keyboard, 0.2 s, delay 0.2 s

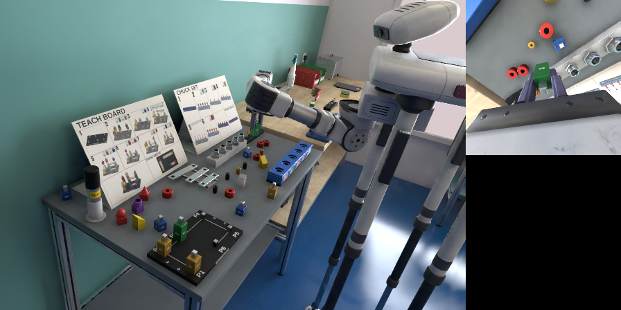R 175 565 1380, 0 100 1, -81 0 -59, 28. Base. Camera 1579, 6 47 88, 99 -12 0

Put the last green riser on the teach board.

> a19 f1 s52 q2 x28
